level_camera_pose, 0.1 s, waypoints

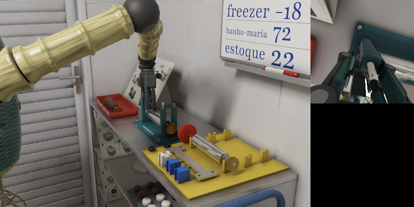R -41 445 1404, 0 100 -1, 42 -1 -91, 28. Base. Camera 546, -1 30 95, 100 2 0
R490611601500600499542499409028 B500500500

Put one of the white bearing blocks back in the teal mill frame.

R490611601500600499543500410044 B501500500
